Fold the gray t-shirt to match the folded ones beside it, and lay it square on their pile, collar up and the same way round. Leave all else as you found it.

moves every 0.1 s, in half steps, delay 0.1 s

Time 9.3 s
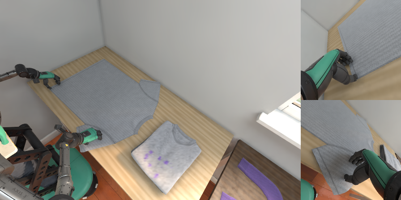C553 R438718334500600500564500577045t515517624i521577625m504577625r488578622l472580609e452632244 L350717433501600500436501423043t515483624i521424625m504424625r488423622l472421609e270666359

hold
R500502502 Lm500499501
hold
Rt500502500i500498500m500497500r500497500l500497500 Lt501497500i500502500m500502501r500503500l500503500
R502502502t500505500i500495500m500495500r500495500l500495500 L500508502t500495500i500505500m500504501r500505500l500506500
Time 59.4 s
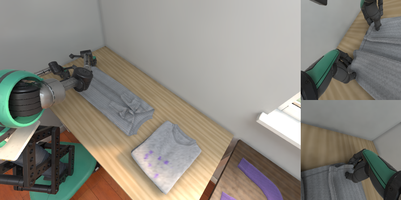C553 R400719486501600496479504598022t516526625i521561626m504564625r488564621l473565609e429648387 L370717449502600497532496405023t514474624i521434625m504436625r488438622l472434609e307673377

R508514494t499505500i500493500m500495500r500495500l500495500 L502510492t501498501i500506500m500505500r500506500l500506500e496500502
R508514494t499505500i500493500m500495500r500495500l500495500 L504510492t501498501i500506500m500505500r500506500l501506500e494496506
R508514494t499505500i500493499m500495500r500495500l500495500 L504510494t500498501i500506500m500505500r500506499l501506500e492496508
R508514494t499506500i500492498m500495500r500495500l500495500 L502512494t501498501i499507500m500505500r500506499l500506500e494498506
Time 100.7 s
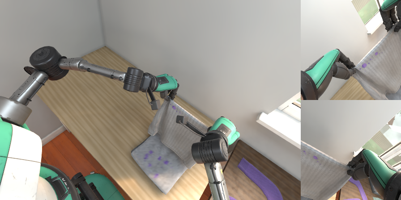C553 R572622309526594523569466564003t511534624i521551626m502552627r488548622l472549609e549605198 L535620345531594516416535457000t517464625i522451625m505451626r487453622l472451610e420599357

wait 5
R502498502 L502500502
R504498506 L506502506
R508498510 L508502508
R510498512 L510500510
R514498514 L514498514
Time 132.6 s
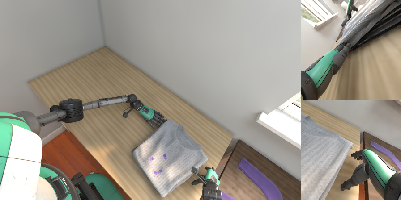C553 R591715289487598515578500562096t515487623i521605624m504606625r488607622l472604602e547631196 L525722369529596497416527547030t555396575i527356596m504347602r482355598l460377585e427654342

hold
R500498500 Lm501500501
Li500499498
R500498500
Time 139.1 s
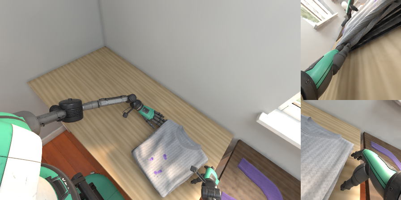C553 R590715291488598515578500563096t515487623i521606624m504606625r488607622l472604602e547631197 L525722369529596497416527547029t555396575i527357597m504347602r482355598l460377585e427654343

R486500512500498500500 L500494498
R484498514500498500500 L500496498m500500499
R484500514500496500500 L500496500
R484500514 L500496500m500499499
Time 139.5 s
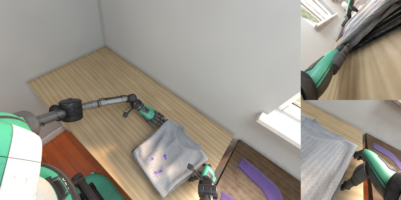C553 R587715294488598515577500564096t515487623i521606624m504606625r488607622l472604602e547632198 L526721369529596497416527547029t555396575i527357597m505347602r482355598l460377585e427653343

R486500514 L500496500
R486498514500498500500 L500496500
R486500512i501500500
R488500510500496500500i502500500 L500496500m500501501
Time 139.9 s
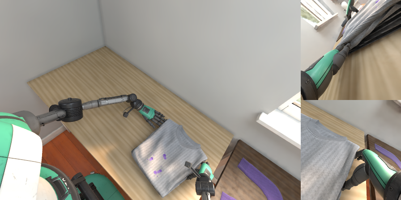C553 R584715296488598515576500565096t515487623i519606624m504606625r488607622l472604602e547633199 L526720369529596497416527547030t555396575i527357597m504346601r482355598l460377585e426653343

R490500508e502494506 Le498492504
R492500506i503500500
R494500504i504500500
L500500500
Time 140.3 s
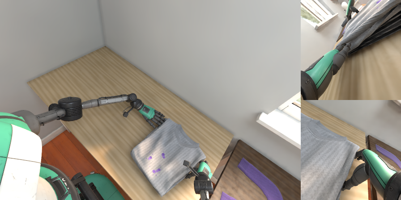C553 R583715297488598515576500565096t515487623i519605624m504606625r488607622l472604602e547632200 L526720369529596497416527547030t555396575i527357597m504347602r482355598l460377585e426652344

Ri504501500
hold
Ri503502499
hold
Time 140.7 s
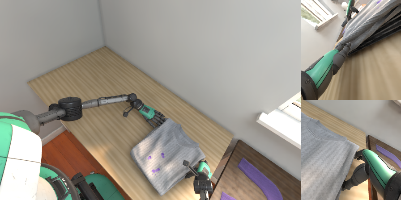C553 R583715297488598515576500566096t515487623i521605624m504606625r488607622l472604602e547632200 L526720369529596497416527547030t555396575i527357597m504347602r482355598l460377585e426652344

hold
Li501500500
Ri503502499
hold
Ri502503499
Ri502503499
hold
Ri502503499
Li500500501
hold
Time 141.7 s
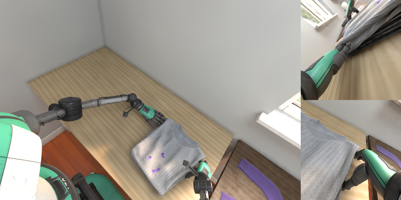C553 R583715297487598515575500566096t515487623i522606624m504606625r488607622l472604602e547632200 L526720369529596497416527547030t555396575i527357597m504347602r482355598l460377585e426652344

Ri501501499
Li499500500
Ri501500500
Lm499500500
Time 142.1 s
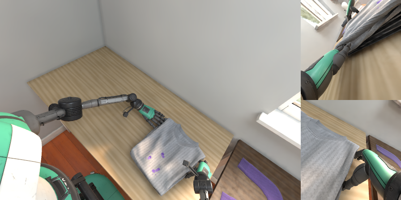C553 R583715297487598515575500566096t515487623i522606624m504606625r488607622l472604602e547632200 L526720369529596497416527547030t555396575i527356597m504347602r482355598l460377585e426652344

Ri500501499
Li500500499
hold
Li501500500
Li500500501
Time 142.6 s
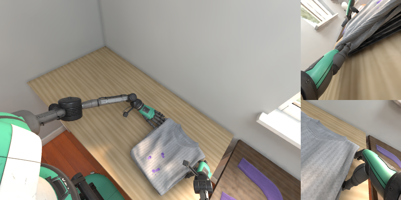C553 R583715297487598515575500566096t515487623i521604625m504606625r488607622l472604602e547632200 L526720369529596497416527547030t555396575i527356596m504347602r482355598l460377585e426652344

Ri501504498 Li500501501m501500500
hold
hold
Ri500505497
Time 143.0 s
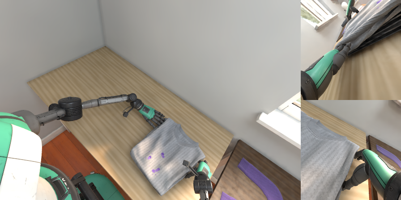C553 R583715297487598515575500566096t515487623i521605624m504606625r488607622l472604602e547632200 L526720369529596497416527547030t555396575i527356596m504347602r482355598l460377585e426652344

hold
Ri500506497 Lm500501501
Ri501506497
Ri501507497
hold
Ri501506497
Ri501506497
hold
hold
Ri500505497
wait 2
Ri500504498
Li500500501
hold
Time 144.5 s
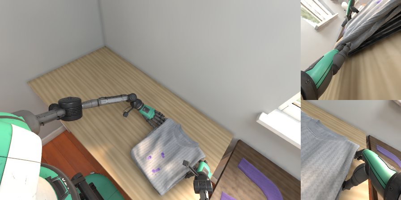C553 R583715297487598515575500566096t515487623i521608623m504606625r488607622l472604602e547632200 L526720369529596497416527547030t555396575i527356596m504347602r482355598l460377585e426652344

hold
Ri501504498 Li500500499m500500501
Ri501503498 Li500499498
Li500500499
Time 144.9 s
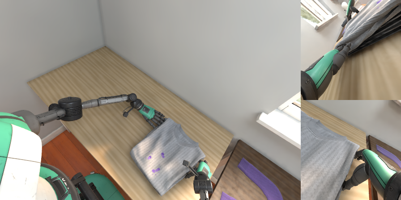C553 R583715297487598515575500566096t515487623i521608623m504606625r488607622l472604602e547632200 L526720369529596497416527547030t555396575i527356596m504346602r482355598l460377585e426652344

Li500501501
hold
Lm500501500
Lm500500499
hold
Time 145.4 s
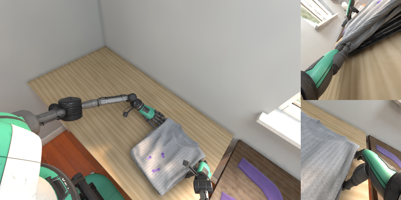C553 R583715297487598515575500566096t515487623i521608623m504606625r488607622l472604602e547632200 L526719369529596497416527547029t555396575i527357597m504348603r482355598l460377585e426652344

Lm500500499
Lm500500499
Lm500500498
Lm500500498
Lm500500497
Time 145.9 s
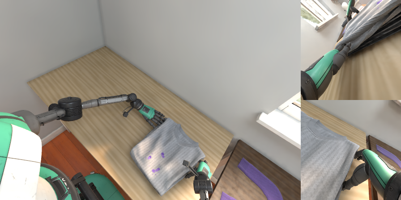C553 R583715297487598515575500566096t515487623i521608623m504606625r488607622l472604602e547632200 L526719369530595497416528547029t555396575i527357597m504348604r482355598l460377585e426652344

Lm500499496
Lm500496492
Lm500496493
Lm500498498
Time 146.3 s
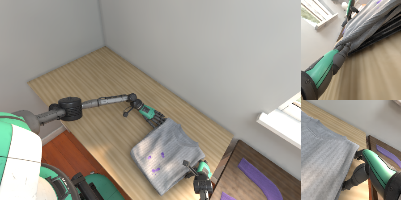C553 R583715297487598515575500566096t515487623i521608623m504606625r488607622l472604602e547632200 L526720369529596497416527547031t555396575i527356597m504344597r482355598l460377585e426652344

Lm500499501
Ri501503498 Lm500499501
Lm500502504
Lm500503505
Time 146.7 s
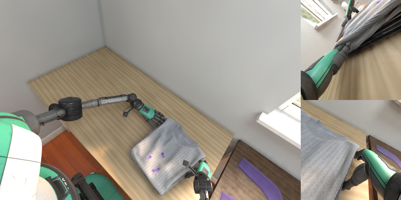C553 R583715297487598515575500566096t515487623i521607623m504606625r488607622l472604602e547632200 L526720369529596497416527547031t555396575i527357597m504344599r482355598l460377585e426652344

hold
hold
Ri501504498 Lm500500499
hold
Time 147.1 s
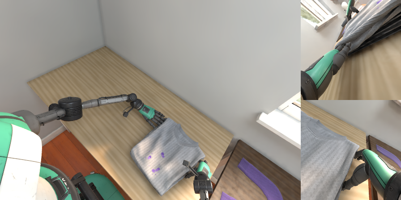C553 R583715297487598515575500566096t515487623i521607623m504606625r488607622l472604602e547632200 L526720369529596497416527547030t555396575i527357597m504346602r482355598l460377585e426652344

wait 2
Lm501499497
Ri500504498 Lm501499497
Lm501498496
Lm500498496
Lm500497494
Lm500496493
R500500502500498500500 Lm501495491
L500500498m501494490
R498498504500496500500 L502498498m500497495
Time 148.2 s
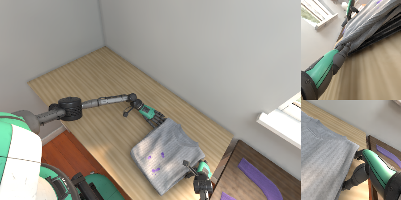C553 R583715298487598515575500566096t515487623i521608623m504606625r488607622l472604602e547632200 L526720369529596497416527547031t555396575i527356597m505344599r482355598l460377585e426652344

R498498506500494500500 L502498498m499500500
R498498508500492500500 L502498498m499501502
R498500508500492500500 L504500498
R496500510500490500500i502504498 L504500498
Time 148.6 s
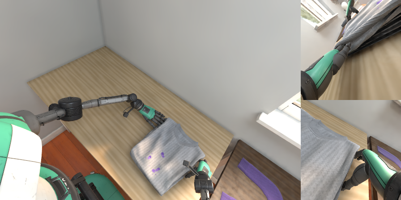C553 R583715299487598514572500570096t515487623i520608623m504606625r488607622l472604602e548632201 L526720369529596497416527547031t555396575i527357597m504344600r482355598l460377585e426652344

R498498510500490500500 L504498496m500501500
R498498512500488500500i503503498 L504498496m500501501
R496498512500488500500 Lm500502502
R496500510500488500500 L504498498
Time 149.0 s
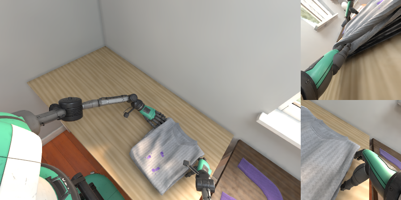C553 R582715301486598513566500575096t515487623i521608623m504606625r488607622l472604602e548632203 L527719368529596497416527547030t555396575i527357597m504345600r482355598l460377585e427652343

R498500508500490500500 L504498498
R498500508500490500500i503503498 L504498496
R498500506
R498500504500494500500
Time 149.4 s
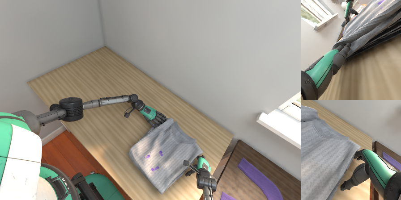C553 R582715302485598512562500578096t515487623i521608623m504606625r488607622l472604602e548632205 L528719367529596497416527547030t555396575i527357597m504347602r482355598l460377585e427652343

R496500504 L500500498
R496500504500496500500
hold
hold
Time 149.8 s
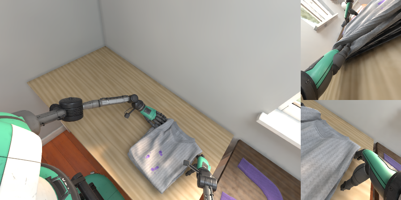C553 R582715303485598512560500580096t515487623i521608623m504606625r488607622l472604602e548632205 L528719367529596497416527547030t555396575i527357597m504347602r482355598l460377585e427652343

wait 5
Li501500501
hold
hold
hold
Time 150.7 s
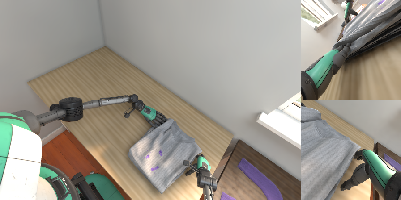C553 R582715303485598512560500580096t515487623i521608623m504606625r488607622l472604602e548632205 L528719367529596497416527547030t555396575i527356597m504347602r482355598l460377585e427652343

hold
Ri502503498 Li500500499
hold
Li499499498
hold
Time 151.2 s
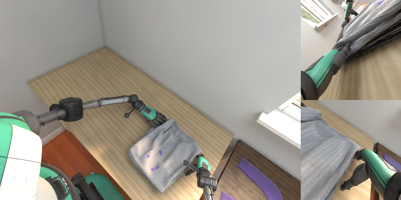C553 R582715303485598512560500580096t515487623i522608623m504606625r488607622l472604602e548632205 L528719367529596497416527548029t555396575i527358599m504347602r482355598l460377585e427652343

Li499499498
Li500499498
Ri501503498 Li500499497
Ri501503498 Li500499496
Ri501503498
Ri501503498 Li500497493
Ri501503498 Li500497494
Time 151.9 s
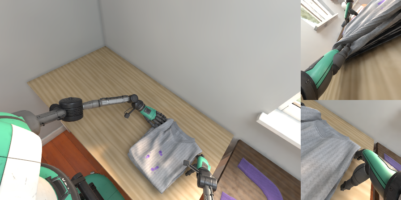C553 R582715303485598512560500580096t515487623i521608623m504606625r488607622l472604602e548632205 L528719367529596497416527547030t555396575i527356594m504347602r482355598l460377585e427652343

Ri501503498 Li500500501
Ri501503498
Ri501502498
Li500502503
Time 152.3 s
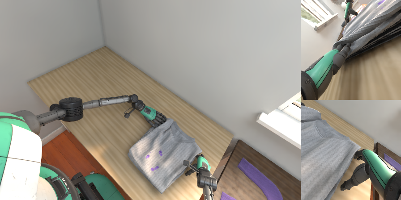C553 R582715303485598512560500580096t515487623i521607624m504606625r488607622l472604602e548632205 L528719367529596497416527547030t555396575i527357596m504347602r482355598l460377585e427652343

Li500501502
Li500500501
hold
hold
Ri501504498
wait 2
Li500499500
R500498500
hold
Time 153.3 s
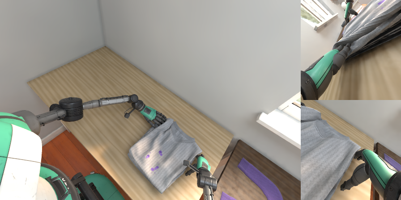C553 R582715303485598512560500580096t515487623i521607624m504606625r488607622l472604602e548632205 L528719367529596497416527547030t555396575i527356597m504347602r482355598l460377585e427652343

hold
Ri501504498 Li501500500
Li501500499
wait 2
Li500500501
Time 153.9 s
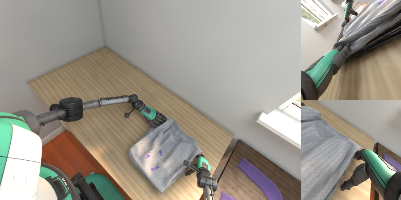C553 R582715303485598512560500580096t515487623i521607624m504606625r488607622l472604602e548632205 L528719367529596497416527547030t555396575i527356596m504347602r482355598l460377585e427652343

hold
hold
Ri501505497 Li500500499
Li500499498
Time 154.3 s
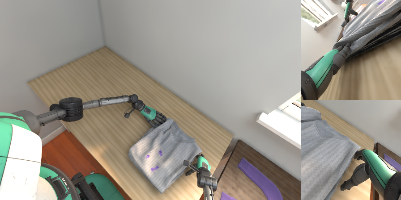C553 R582715303485598512560500580096t515487623i521607624m504606625r488607622l472604602e548632205 L528719367529596497416527547030t555396575i527356597m504347602r482355598l460377585e427652343

Li500498497
Li500498497
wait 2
Li500498496
Li500498496
Ri500504498 Li500498495
Li500497493
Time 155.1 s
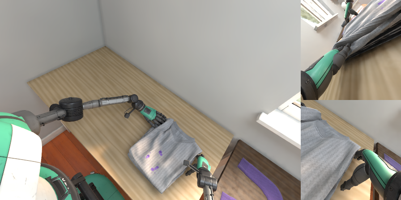C553 R582715303485598512560500580096t515487623i521608623m504606625r488607622l472604602e548632205 L528719367529596497416527547030t555396575i527356597m504347602r482355598l460377585e427652343

Li500496491
Li500499500
Li500499501
hold
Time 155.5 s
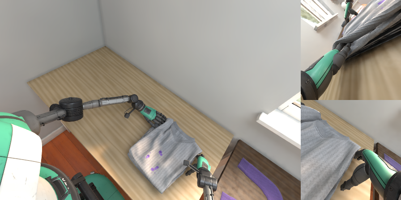C553 R582715303485598512560500580096t515487623i521608623m504606625r488607622l472604602e548632205 L528719367529596497416527547031t555396575i527354593m504347602r482355598l460377585e427652343

Li500503504
hold
hold
hold
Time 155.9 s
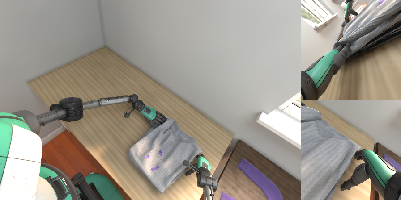C553 R582715303485598512560500580096t515487623i521608623m504606625r488607622l472604602e548632205 L528719367529596497416527547030t555396575i527356596m504347602r482355598l460377585e427652343

hold
hold
hold
hold
hold
hold
hold
Ri501504498
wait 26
R500500500 L498498502
L496498506
R502500500 L494500508
L492500508
R502500498500502500500 L490500508
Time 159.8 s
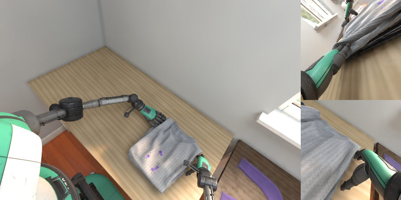C553 R582715303485598512560500580096t515487623i522608623m504606625r488607622l472604602e548632205 L527719368529596497416527548030t555396575i527356596m504347602r482355598l460377585e427652344

R502498498i500501500 L488500510
R504498498500502500500i500499500 L488500512
R506498498500502500500 L488500512
Ri499498501 L490500510
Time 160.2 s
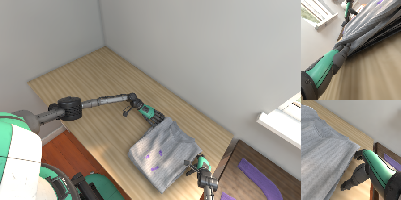C553 R583715302485598512561500579096t515487623i522607624m504606625r488607622l472604602e548632205 L524719371529596497416527547030t555396575i527356596m504347602r482355598l460377585e426652344

R504500498500502500500 L492502508
L492504506
R502500500500502500500 L494506506
R502500500 L496508504
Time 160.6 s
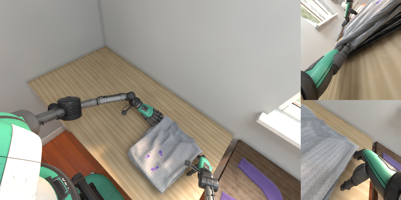C553 R584715302485598512562500578096t515487623i521606624m504606625r488607622l472604602e548632205 L523720372529596497416527548030t555396575i527356596m504346601r482355598l460377585e425652344

L498508502i500501501
L498506502
Lm500502503
L498504502i500503503
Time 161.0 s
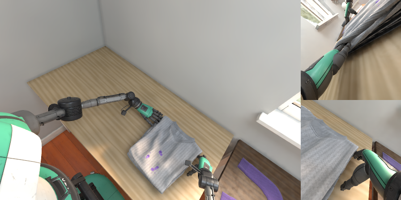C553 R584715302485598512562500578096t515487623i521606624m504606625r488607622l472604602e548632205 L523720372530595497416528548031t555396575i527355595m504345600r482355597l460377585e426652344

L498504502502500502500m500503504
Li500503504
hold
hold
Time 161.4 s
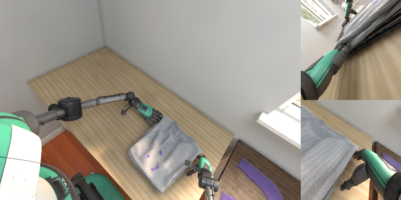C553 R584715302485598512562500578096t515487623i521606624m504606625r488607622l472604602e548632205 L523720372530595497417528548031t555396575i527355596m505345601r482355597l460377585e426652344

Li499503504m499504503
Li499504504
Lm499504504
Lm500504504
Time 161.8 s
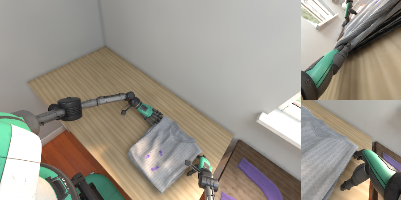C553 R584715302485598512562500578096t515487623i521606624m504606625r488607622l472604602e548632205 L523720372530595497417528548030t555396575i527356596m504346601r482355597l460377585e426652344

hold
Li500504504
hold
Lm500503504
Li500503504
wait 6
Lm500503504
hold
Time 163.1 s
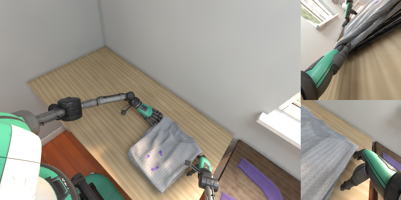C553 R584715302485598512562500578096t515487623i521606624m504606625r488607622l472604602e548632205 L523720372530595497417528548030t555396575i527356597m504346602r482355597l460377585e426652344

hold
Li499504504
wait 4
Li500503504
hold
hold
